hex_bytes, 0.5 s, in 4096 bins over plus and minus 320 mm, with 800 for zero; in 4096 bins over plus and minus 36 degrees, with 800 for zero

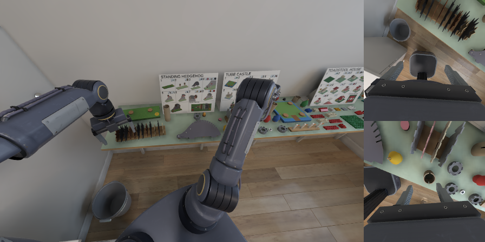R 436 566 523, -1 100 0, 82 1 57, 62. L -271 433 309, 0 100 0, 84 0 55, 110. Base. Head -33 48. Camera 693, 0 74 67, 100 0 0

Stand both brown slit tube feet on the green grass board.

7E886B89C8008008007058007FF800800800800000800800800800800
